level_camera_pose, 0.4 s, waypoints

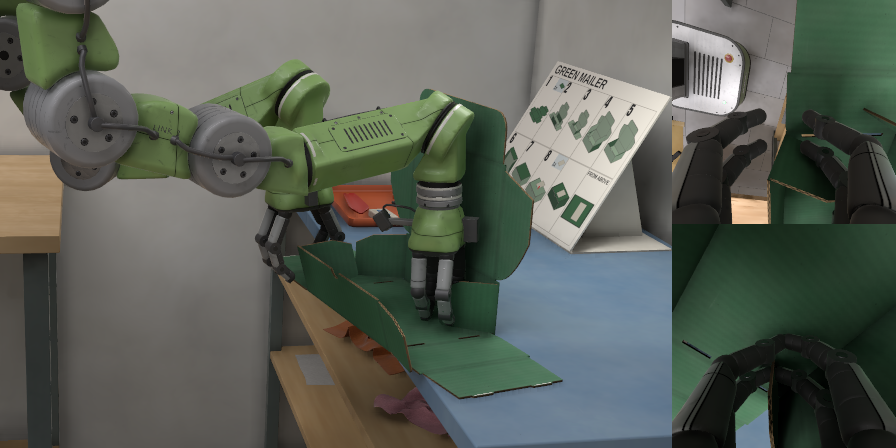R 165 514 1420, 7 100 -1, 35 -1 94, 0, tips 18 -3 145, 18 6 145, -18 -5 141, -18 -17 142. L -26 497 1541, 7 100 4, 89 -8 44, 36, tips 18 26 147, 18 -26 146, -18 -26 147, -18 26 147. Base. Camera 531, 1 27 96, 100 -5 0
R541628605507600499535499594000t500500500i500500500m500500500r500500500 L494624635507600504589492544036t500500500i500500500m500500500r500500500 B500500500

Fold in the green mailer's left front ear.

R539634605507600498535500594000t500529480i500458469m500471477r500532483 L498624625506600503589493544036
